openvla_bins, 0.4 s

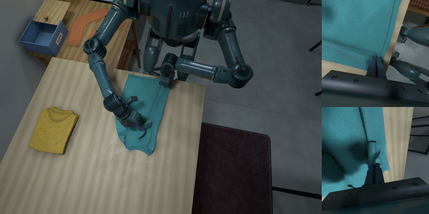R -100 106 841, 49 59 64, 81 -4 -59, 3. L 11 -139 954, -15 31 94, 19 -92 34, 2. Base. Camera 884, 4 -33 -94

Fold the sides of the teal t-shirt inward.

147 120 100 131 110 135 0 135 127 120 129 125 129 0 128 128 128
